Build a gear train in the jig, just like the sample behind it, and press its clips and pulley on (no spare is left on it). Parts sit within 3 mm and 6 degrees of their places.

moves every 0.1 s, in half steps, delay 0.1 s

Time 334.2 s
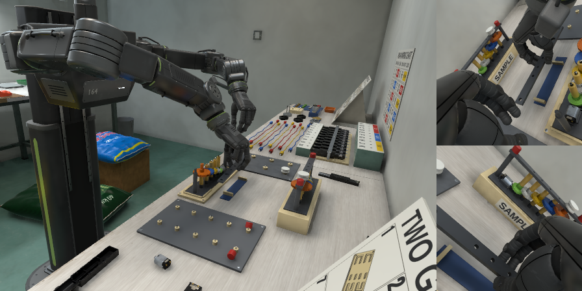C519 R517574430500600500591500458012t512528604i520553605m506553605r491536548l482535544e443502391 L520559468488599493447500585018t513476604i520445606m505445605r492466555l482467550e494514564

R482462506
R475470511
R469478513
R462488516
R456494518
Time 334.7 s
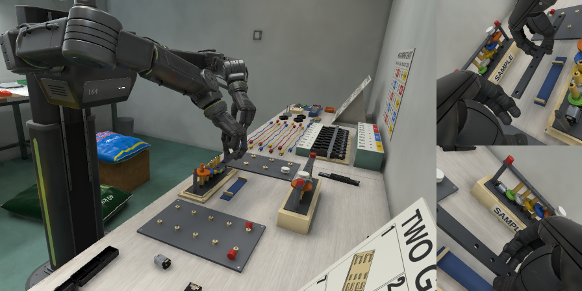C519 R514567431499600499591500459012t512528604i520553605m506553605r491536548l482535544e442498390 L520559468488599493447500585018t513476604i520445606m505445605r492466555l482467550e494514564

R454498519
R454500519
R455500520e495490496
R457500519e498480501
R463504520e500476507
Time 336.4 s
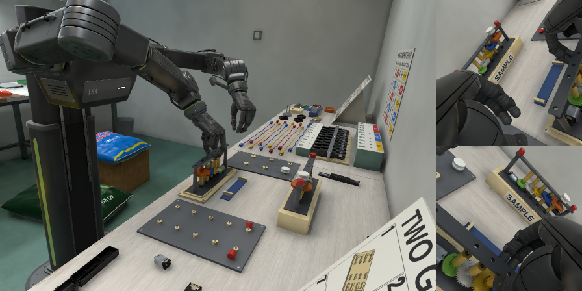C519 R501570438499600499591501459012t512528604i520553605m506553605r491536548l482535544e441494390 L520559468488599493447500585018t513476604i520445606m505445605r492466555l482467550e494514564

R499502498498502504500
R499502498
Rt502507499m499495498
hold
hold
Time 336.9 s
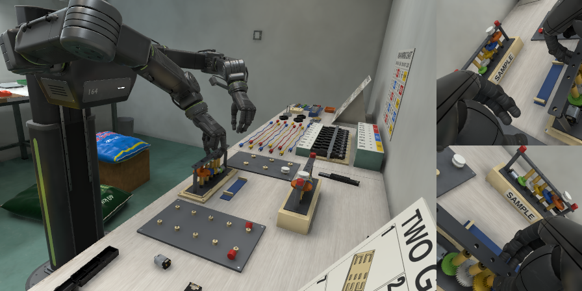C519 R501570438497600499591502458013t512528604i520553605m506553605r491536548l482535544e442494391 L520559468488599493447500585018t513476604i520445606m505445605r492466555l482467550e494514564

hold
hold
Rt499508497i500497499m500497498
hold
hold
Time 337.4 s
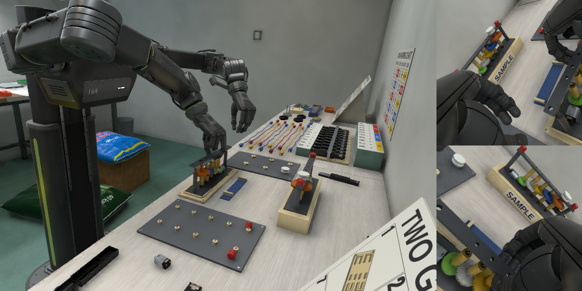C519 R501570438497600498591502458012t513528605i520553605m505552605r491536548l482535544e442494391 L520559468488599493447500585018t513476604i520445606m505445605r492466555l482467550e494514564

hold
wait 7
R497500500
R497502500
R497504500
R497504500
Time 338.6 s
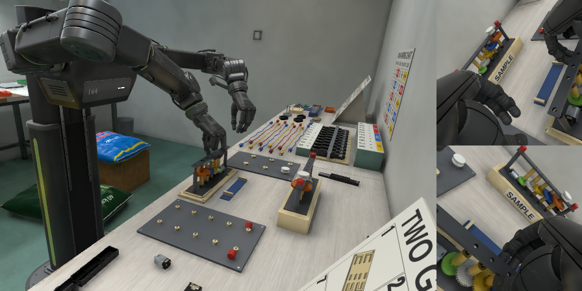C519 R501570438497600498591502458012t512528604i520553605m505553605r491536548l482535544e442494391 L520559468488599493447500585018t513476604i520445606m505445605r492466555l482467550e494514564

R497504500502500499500
R497506500
hold
R496504498502500499500
hold
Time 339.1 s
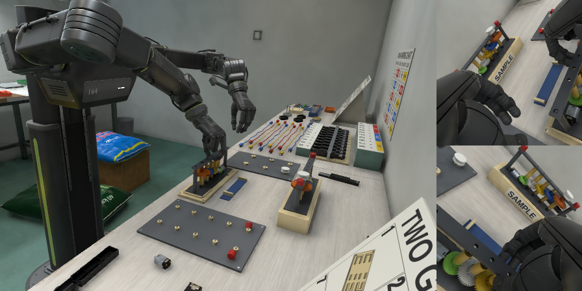C519 R501572438497600499591502458012t512528604i520553605m505553605r491536548l482535544e442495390 L520559468488599493447500585018t513476604i520445606m505445605r492466555l482467550e494514564

hold
R497500500
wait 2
R499500498
R499502498503500500500
R499504498504500502500
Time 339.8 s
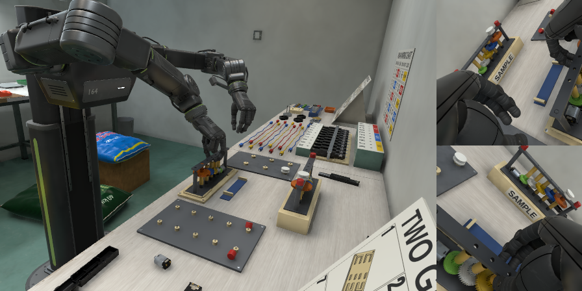C519 R501572437498600500591502458012t512528604i520553605m505553605r491536548l482535544e442495390 L520559468488599493447500585018t513476604i520445606m505445605r492466555l482467550e494514564

R497504500505502504500
R497504500
R498504501
R498504501
R498504501
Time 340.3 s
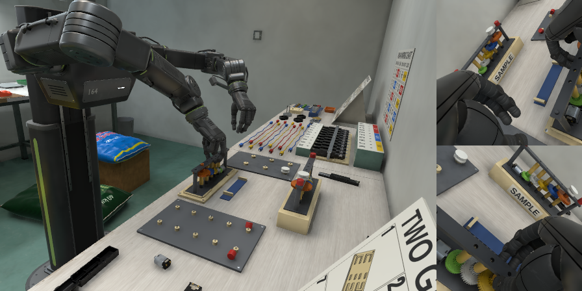C519 R501573438496600502590505457012t512528604i520553605m505553605r491536548l482535544e442496390 L520559468488599493447500585018t513476604i520445606m505445605r492466555l482467550e494514564

R497504500
R497506500
hold
R497504500
hold
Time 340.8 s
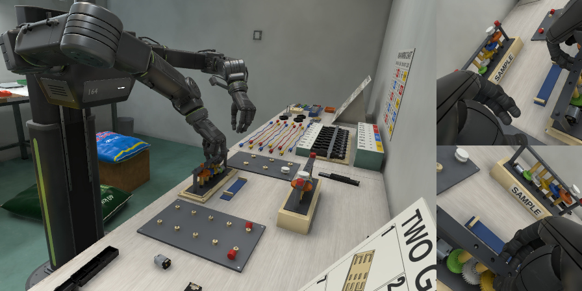C519 R501574438496600502590505457012t512528604i520553605m505553604r491536548l482535544e442497390 L520559468488599493447500585018t513476604i520445606m505445605r492466555l482467550e494514564

R497502500
Rt501507498i499496499m500496499
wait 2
Rt501504499i500498499m500498499
Rt500501500i500499500m500499500
Rt500499500i500501500m500501500
Rt500499500i500502500m500502500
Rt500498500i500503500m500503500
Rt500497500i500503500m500503500
Rt500493500i500505500m500504500r500500501l500500501
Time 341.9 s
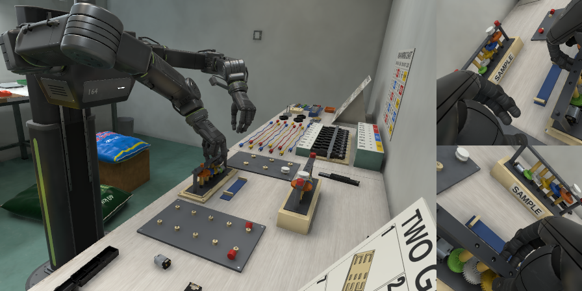C519 R501575438496600502590505457017t512526605i520555604m505555605r491536548l482535544e442497390 L520559468488599493447500585018t513476604i520445606m505445605r492466555l482467550e494514564

Ri500503501r500498503l500500502
Rr500499502l500498504
Rr501498503l500499503
Rm500501500r501499503
Rl500500501
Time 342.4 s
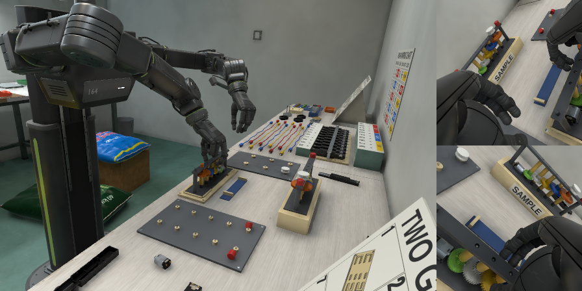C519 R501575438496600502590505457027t512520604i520559605m505559605r492534552l481534548e442497390 L520559468488599493447500585018t513476604i520445606m505445605r492466555l482467550e494514564

Rr500500503l501499502
Ri500501500
hold
Rl500500501
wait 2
R497494500
R497488500 L496498498
R497478500 L495498494
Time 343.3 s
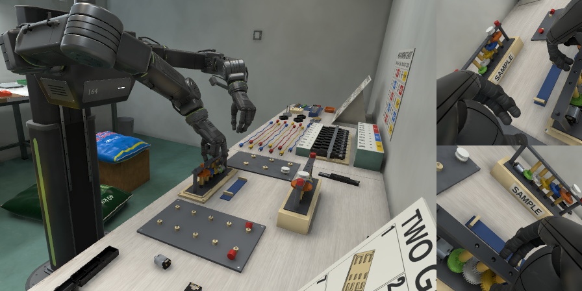C519 R501574438496600502590505457028t512519604i520560606m505559605r492533555l482533550e442497390 L520559468488599493447500585018t513476604i520445606m505445605r492466555l482467550e494514564

R497468500 L493498490
R499456498 L492498486
R501448494500498500500 L491498484
R503446483498496501500 L489498481
R508450467496492501500 L489498478
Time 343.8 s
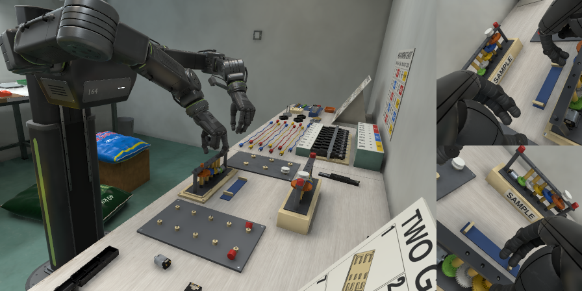C519 R501568437496600502591505458028t512519604i520560606m505560605r492533555l482533550e441494389 L519558466488599493447500585018t513476604i520445606m505445605r492466555l482467550e495514563

R513462446491488502500 L488498477
R518474430488486501500 L487500475
R521484417486484501500 L485500473
R520490413486482501500 L484500475
R521490410486482501500 L484500475
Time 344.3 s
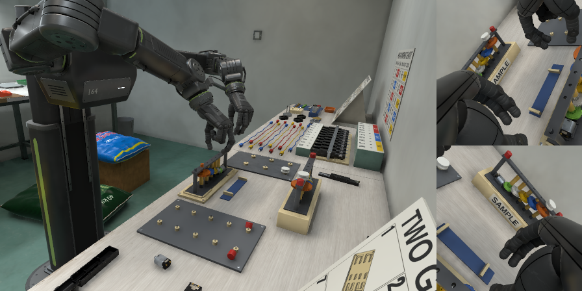C519 R505562426495600495594503465028t512519604i520560606m505560605r492533555l482533550e436490385 L517559462488599493447500585018t513476604i520445606m505445605r492466555l482467550e496514559

R521490410486480501500 L484498475
R522490409483482500500 L484498475
R524494411483482500500 L484498475
R526500414483482500500 L485498473
R530510419484482502500e495508494 L487500475e508496474
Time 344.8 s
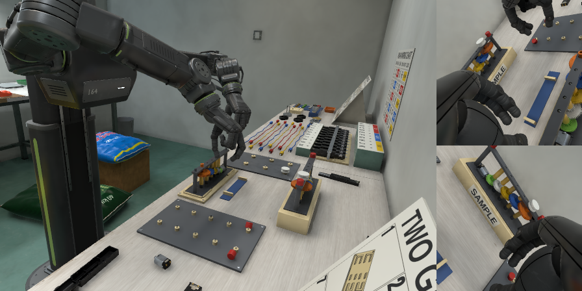C519 R510560409495599485597501477028t512519604i520560606m505560605r492533555l482533550e431489380 L514559457488599493447500585018t513476604i520445606m505445605r492466555l482467550e498515555

R533524426483482500500e507514500 L487498475
R537538433481482501500 L487498475
R541548440480484500500 L485498476
R543556446478484501500 L485498476
R542558449481484501500 L485498476
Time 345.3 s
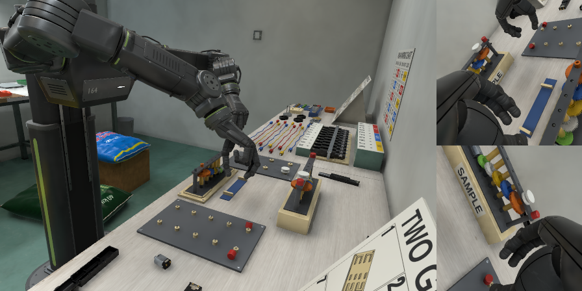C519 R517566395497596473599500488028t512519604i520560606m505560605r492533555l482533550e432492379 L512558452488599493447500585018t513476604i520445606m505445605r492466555l482467550e499514551

R537558456483486500500 L486498478
R527554463487490499500 L487498479
R517550470490494500500e513552508 L489498481
R506544478494496499500e506548501 L491498484
R501538484e500544497 L492498486
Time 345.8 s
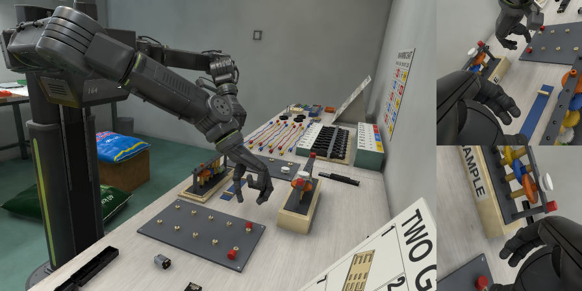C519 R524577386498593464600501496028t512519604i520560606m505560605r492533555l482533550e436500382 L510558448488599493447500585018t513476604i520445606m505445605r492466555l482467550e500514547

R497528490
R498518494
L496500498
hold
hold
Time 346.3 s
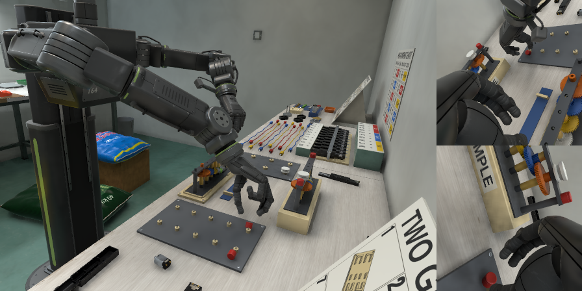C519 R524581384499593463600500497028t512519604i520560606m505560605r492533555l482533550e436506382 L510558446488599493447500585018t513476604i520445606m505445605r492466555l482467550e501514545

hold
R496500501499502498500
R496506501494506499500
R497510500490510500500
R497514500490510500500
R498514497493508500500
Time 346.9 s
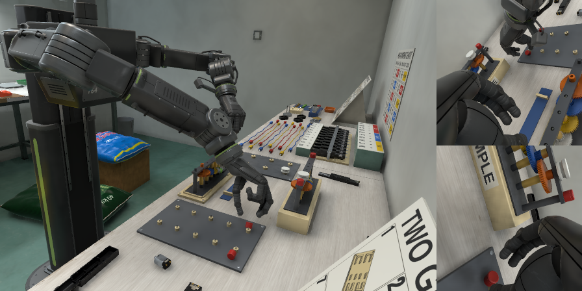C519 R524583384498592460600500494028t512519604i520560606m505560605r492533555l482533550e437506383 L510558446488599493447500585018t513476604i520445606m505445605r492466555l482467550e501514545

R498514497
R496512495
R496512495
R496512495
R496512495
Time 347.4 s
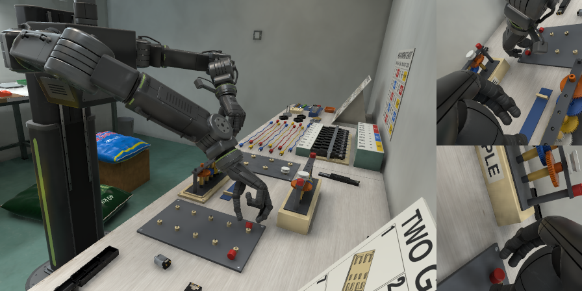C519 R523585383496591458600500491028t512519604i520560606m505560605r492533555l482533550e438508384 L510558446488599493447500585018t513476604i520445606m505445605r492466555l482467550e501514545

R496512495
R496510495
R496508495
R496506495
hold
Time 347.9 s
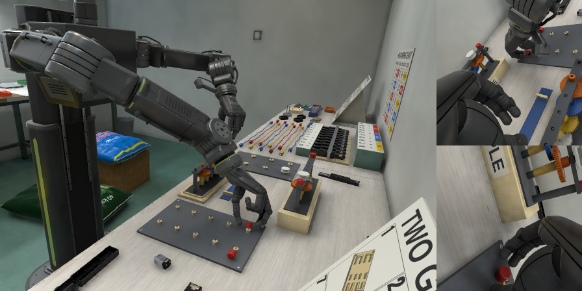C519 R523587382497591458600500491028t512519604i520560605m505560605r492533555l482533550e438510384 L510558446488599493447500585018t513476604i520445606m505445605r492466555l482467550e501514545

R498498501
hold
R498498501
hold
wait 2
R496498498
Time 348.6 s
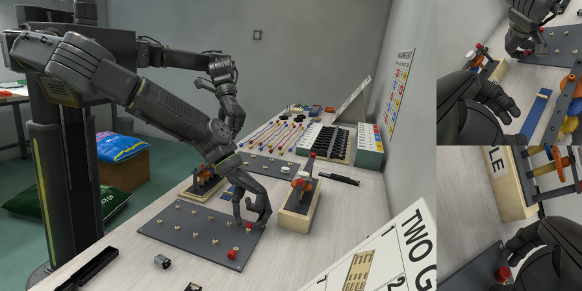C519 R523587382496591458600500491028t512519604i520560605m505560605r492533555l482533550e438510384 L510558446488599493447500585018t513476604i520445606m505445605r492466555l482467550e501514545

Rt501503500i500497500m500498500
Rt501505500i500495500m500496500
Ri500494500
R496498501t500504500i500494500m500496500
Rt500504500i500494500m500496500
Rt500504500i500494500m500496501
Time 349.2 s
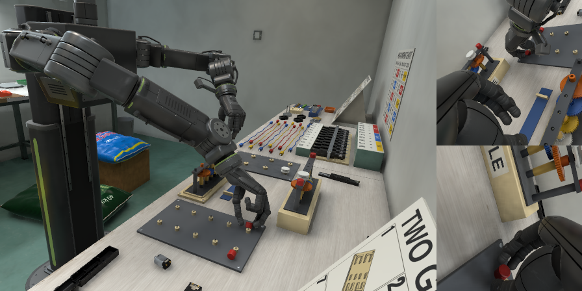C519 R523587382496591458600500491017t513525604i520553606m505555605r492533555l482533550e438510384 L510558446488599493447500585018t513476604i520445606m505445605r492466555l482467550e501514545

Rt500504500i500494500m500496500
Rt500504500i500494500m500495500
Rt500499500i500499500m500495500
Rt500503499i499497499m500499500
Rt501509497i499495498m500499498r500501499l500500499
